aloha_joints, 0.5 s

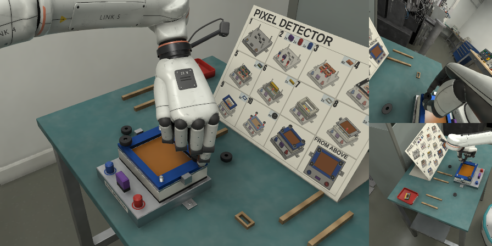R joints 3 15 89 -71 118 85, 541 -148 99, 1 -1 -100, -58 -82 0, 10, tips 22 43 176, 22 85 179, 9 64 89, -15 61 79, -31 59 72. Torso joints 355. Base. Camera 68 -517 611, 61 52 -59, 64 -77 -2
[0.046, 0.267, 1.560, -1.239, 2.061, 1.492, 0.07, 0.022, 0.043, 0.176, 0.022, 0.085, 0.179, 0.009, 0.064, 0.089, -0.015, 0.061, 0.079, -0.031, 0.059, 0.072, 0.355, 0.000, 0.000, 0.000]

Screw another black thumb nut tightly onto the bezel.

[0.045, 0.266, 1.561, -1.241, 2.064, 1.491, 0.10, 0.022, 0.040, 0.176, 0.021, 0.088, 0.179, 0.009, 0.064, 0.089, -0.014, 0.061, 0.079, -0.031, 0.059, 0.073, 0.355, 0.000, 0.000, 0.000]
